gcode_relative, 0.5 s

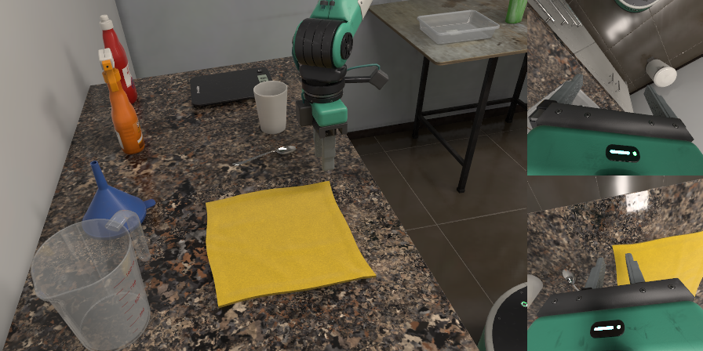R 400 -623 66, 3 4 -100, 70 72 5, 36. L 565 -109 271, 0 0 -100, 0 100 0, 110. Camera 977 -306 532, -62 -50 -61, -57 81 -8

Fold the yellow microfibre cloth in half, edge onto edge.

T1 G91 G1 X2.6 Y0.7 Z-46.3
T2 G91 G1 X0.2 Y-0.3 Z-0.1
